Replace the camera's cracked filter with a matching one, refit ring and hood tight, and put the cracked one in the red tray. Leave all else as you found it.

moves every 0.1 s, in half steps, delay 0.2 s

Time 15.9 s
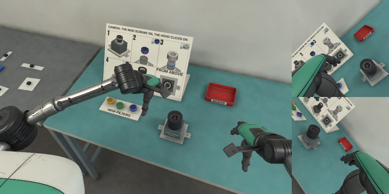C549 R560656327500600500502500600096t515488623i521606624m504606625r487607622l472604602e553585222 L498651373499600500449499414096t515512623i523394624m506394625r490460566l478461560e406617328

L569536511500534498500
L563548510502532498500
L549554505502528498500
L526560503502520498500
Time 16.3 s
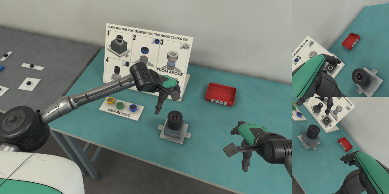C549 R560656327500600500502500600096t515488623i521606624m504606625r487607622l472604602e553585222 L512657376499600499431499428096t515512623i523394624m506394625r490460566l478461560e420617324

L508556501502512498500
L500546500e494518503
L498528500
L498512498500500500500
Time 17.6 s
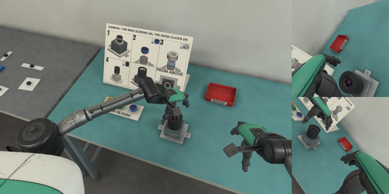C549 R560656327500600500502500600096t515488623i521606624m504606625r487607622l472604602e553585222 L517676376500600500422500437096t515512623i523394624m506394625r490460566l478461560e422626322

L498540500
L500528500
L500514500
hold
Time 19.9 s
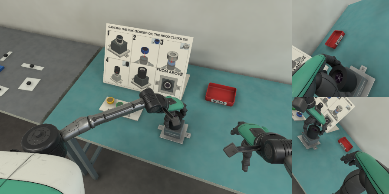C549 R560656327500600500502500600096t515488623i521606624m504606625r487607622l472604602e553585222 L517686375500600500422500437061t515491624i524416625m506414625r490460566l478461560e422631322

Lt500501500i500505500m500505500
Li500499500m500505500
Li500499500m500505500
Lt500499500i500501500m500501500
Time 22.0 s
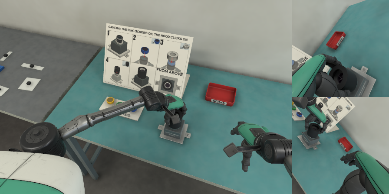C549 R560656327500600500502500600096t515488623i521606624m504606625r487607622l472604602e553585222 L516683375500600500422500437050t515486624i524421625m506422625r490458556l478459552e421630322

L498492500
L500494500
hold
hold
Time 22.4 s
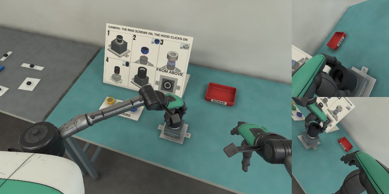C549 R560656327500600500502500600096t515488623i521606624m504606625r487607622l472604602e553585222 L516681375500600500422500437050t515486624i524421625m506422625r490457556l478458551e421629322

hold
L498488498
L498478498
L498466498
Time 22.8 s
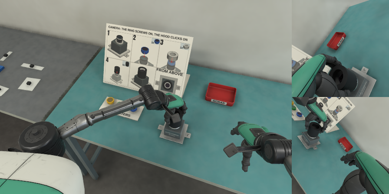C549 R560656327500600500502500600096t515488623i521606624m504606625r487607622l472604602e553585222 L516681375500600500422500437050t515486624i524421625m506422625r490457556l478458551e421629322

L500464498
L502462498e500476504
L502464498
L502462498
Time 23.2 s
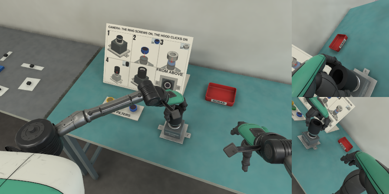C549 R560656327500600500502500600096t515488623i521606624m504606625r487607622l472604602e553585222 L516674375500600500422500437050t515486624i524421625m506422625r490457556l478458551e420625323

L500460500
L490454503
L473452507
L445464510500494500500
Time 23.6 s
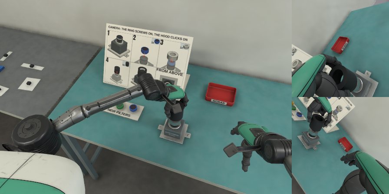C549 R560656327500600500502500600096t515488623i521606624m504606625r487607622l472604602e553585222 L516666375500600500422500437050t515486624i524421625m506422625r490457556l478458551e420621324

L417484511498488500500
R498498500 L405498510498484500500e402492528
L405504510498484500500
L409504511500484500500
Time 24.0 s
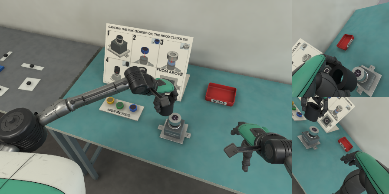C549 R560656327500600500502500600096t515488623i521606624m504606625r487607622l472604602e553585222 L502661377500600500427500432050t516486624i524421625m506423625r490457556l478458551e405619329

L409504513498484500500
L411502513498484502500e422496502
L411502513498484502500
L409500515500484502500
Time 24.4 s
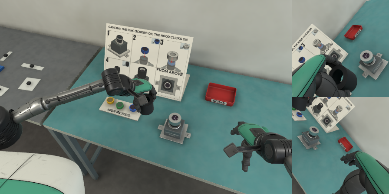C549 R560656327500600500502500600096t515488623i521606624m504606625r487607622l472604602e553585222 L484662380501600500435500424050t516486624i524421625m506423625r490457556l478458551e388619331

L409500517500484500500
L409504515498484500500e430498487
L409508515498482500500
L409504515500482502500
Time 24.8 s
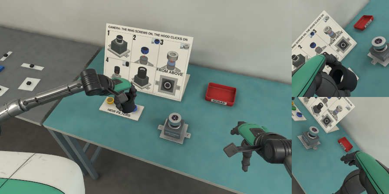C549 R560656327500600500502500600096t515488623i521606624m504606625r487607622l472604602e553585222 L466663383500600500443500418049t516486624i524421625m506423625r490457556l478458551e373619329

L409500513500484502500
L409498513498484500500
L409500511498484500500e439496474
L409504511500484500500
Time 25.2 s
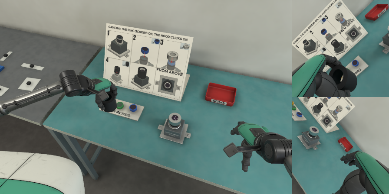C549 R560656327500600500502500600096t515488623i521606624m504606625r487607622l472604602e553585222 L447663386500600500454500411049t516486624i524421625m506423625r490457556l478458551e360620325

L409504511500484500500
L409502513498484500500
L409500515498484502500
L407500516500482502500t503459487m500520494e454496466
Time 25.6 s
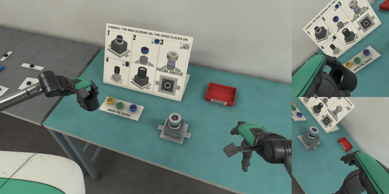C549 R560656327500600500502500600096t515488623i521606624m504606625r487607622l472604602e553586222 L429664389501600500464500407049t516486624i524421625m506423625r490457556l478458551e348620319

L407502516500482500500
L413504515500484500500
L425504514500488500500
L441502510500490502500
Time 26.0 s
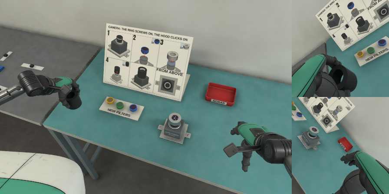C549 R560656327500600500502500600096t515488623i521606624m504606625r487607622l472604602e553586222 L411664392500600500475500403049t515486624i525421625m507423625r490457556l478458551e339620313

L456502505500492500500
L476500502
L492500501500498500500
L500498500
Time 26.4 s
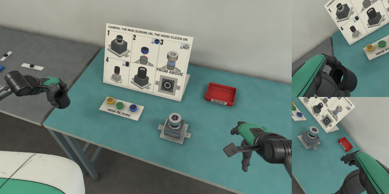C549 R560656327500600500502500600096t515488623i521606624m504606625r487607622l472604602e553586222 L401665393500600500481500402049t515486624i525421625m507423625r490457556l478458551e335621309

hold
hold
Rm500499500
Ri498500500m500485500r500492501l500499501
Ri496500500m500453485r500462496l502480507
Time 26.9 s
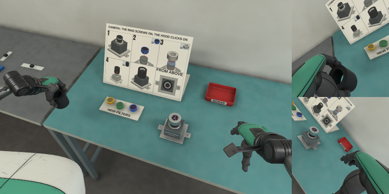C549 R560656327500600500502500600096t515488623i521606624m504606625r487607622l472604602e553586222 L401665393500600500481500402049t515486624i525421625m507423625r490457556l478458551e336621309

Ri495500500m501445465r502437471l505448498
Rm502459453r502447450l507438471
Ri498500500m502483464r502474452l505459452
Rm501495483r501496473l502486462
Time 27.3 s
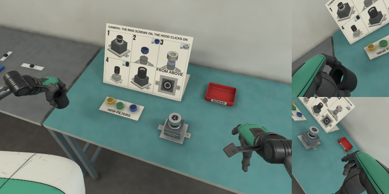C549 R560656327500600500502500600073t515488623i516605624m505548592r489544594l477552600e553586222 L401665393500600500481500402049t515486624i525421625m507423625r490457556l478458551e336621309

Rl500500483
hold
R494500505t500505501i500495501m500500499r500500499l501501498
R487502513t500511501i500489501r500500499
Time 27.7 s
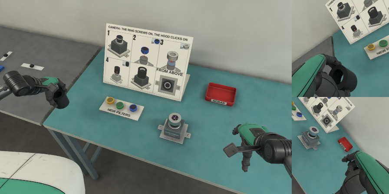C549 R560656327500600500502500600072t515488623i515605624m506544575r490540567l478538561e553586222 L401665393500600500481500402049t515486624i525421625m507423625r490457556l478458551e336621309

R477504527t500512501i500488501
R468506539t500506500i500494500l500500499
R457508549t500505500i500496500
R447510556t500508501i500490501m500500499r500500499l500500499
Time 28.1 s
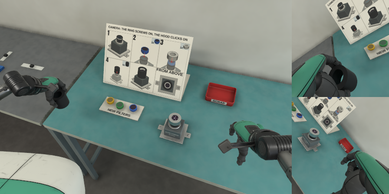C549 R556657331500600500502500600054t515500624i516593625m506544574r490540566l479539560e555584227 L401665393500600500481500402049t515486624i525421625m507423625r490457556l478458551e336621309

R442510560t500503500i500498500m500500501r500500499
R442510564m500500501r500499500
R446510562r500500501e516496577
R446510558
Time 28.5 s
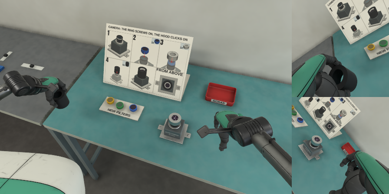C549 R545659343500600499502501600047t515504625i516589625m506544575r490540566l479539559e558582241 L401665393500600500481500402049t515486624i525421625m507423625r490457556l478458551e336621309

R445508556
R445508556m500500499
R448508558e506512574
R450508557
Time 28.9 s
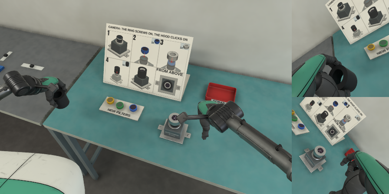C549 R534661355500600499502501600049t515503624i516590625m506544575r490540566l479539559e561584256 L401665393500600500481500402049t515486624i525421625m507423625r490457556l478458551e336621309

R450506557
R451506555
R451512555
R453522553
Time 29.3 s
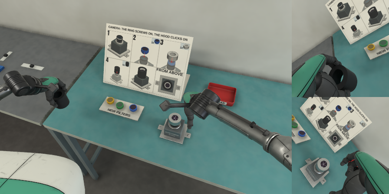C549 R524663367500600499502501600049t515503624i516591625m506544574r490540566l479539559e559583271 L401665393500600500481500402049t515486624i525421625m507423625r490457556l478458551e336620309

R462538544
R481550526
R493552513e486508536
R500544504
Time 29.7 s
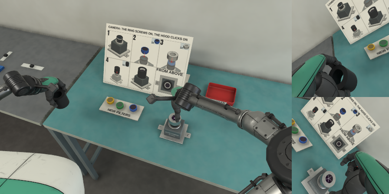C549 R516670375500600499502501600049t515503624i516591625m506544574r490540566l479539559e553582285 L401665394500600500481500402049t515486624i525421625m507423625r490457556l478458551e336620309

R502528502
R502512500
hold
R500500498
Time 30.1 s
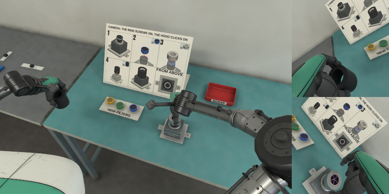C549 R517676376500600500502500600049t515503624i516591625m506544574r490540566l479539559e552584288 L401665393500600500481500402049t515486624i525421625m507423625r490457556l478458551e336621309

hold
hold
R500506498
R500514498
R500522496
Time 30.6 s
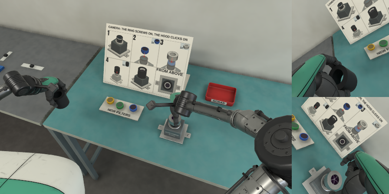C549 R517677376500600500502500600049t515503624i516591625m506544574r490540566l479539559e552584288 L401665393500600500481500402049t515486624i525421625m507423625r490457556l478458551e336621309

R500526496
R499524494
R499518494
hold
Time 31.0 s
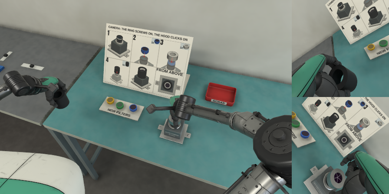C549 R516682375500600500502500600049t515503624i516591625m506544574r490540566l479539559e553586290 L401665393500600500481500402049t515486624i525421625m507423625r490457556l478458551e336621309

R500502498
Lt504459487m499520495
hold
hold
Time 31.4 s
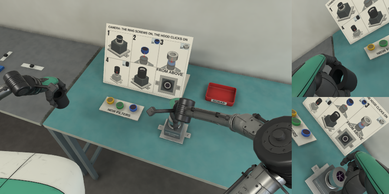C549 R516683375500600500502500600049t515503624i516591625m506544574r490540566l479539559e553587290 L401665393500600500481500402049t515486624i525421625m507422625r490457556l478458551e336621309

Rt500505500i500494500
hold
Rt500505500i500494500
Rt500505500i500494500
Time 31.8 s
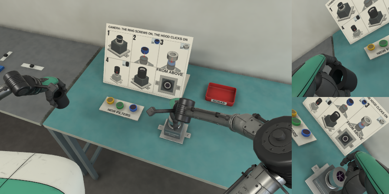C549 R516683375500600500502500600045t515505624i516587625m506544574r490540566l479539559e553587290 L401665393500600500481500402049t516486624i524421625m506423626r490457556l478458551e336621309

Rt500505500i500495500
Ri500495500
Rt500504500i500495500
Rt500503500
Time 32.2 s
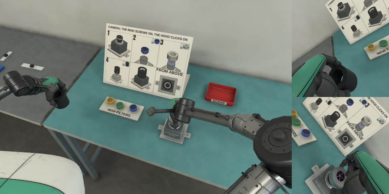C549 R516683375500600500502500600035t515512624i516580625m506544574r490540566l479539559e553587290 L401665393500600500481500402049t516486624i524421625m506423626r490457556l478458551e336621309

Rt500504500i500495500
Rt500504500i500501500
Rt500504500
Rt500504500
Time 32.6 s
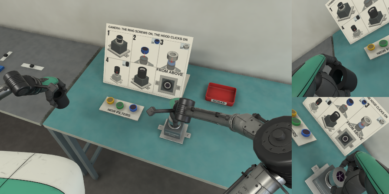C549 R516683375500600500502500600029t515516624i515578625m506544574r490540566l479539559e553587290 L401665393500600500481500402049t516486624i524421625m506423626r490457556l478458551e336621309

Ri500494500r500500499
Rt500509499i500488499m500500497r500500497l500500498
Rt501513498i501484498l501500497
Rm500500497r500500497
Rt501515497i502484497m500500497r500500497l501501497
Rm500500497r500500497
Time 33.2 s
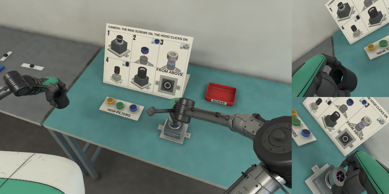C549 R516683375500600500502500600027t515518624i515575625m506544571r490540564l479539557e553587290 L401665393500600500481500402049t516486624i524421625m506423626r490457556l478458551e336621309

Rm500500497r500500497l500500498
Rm500500497r500500497l500500498
hold
Rm500500497r500501497l500501498
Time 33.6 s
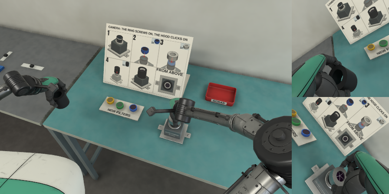C549 R516683375500600500502500600026t515518624i515576625m506544568r490540560l479540554e553587290 L401665393500600500481500402049t516486624i524421625m506423626r490457556l478458551e336621309

hold
hold
Rm500501498r499501499l500501499
hold
hold
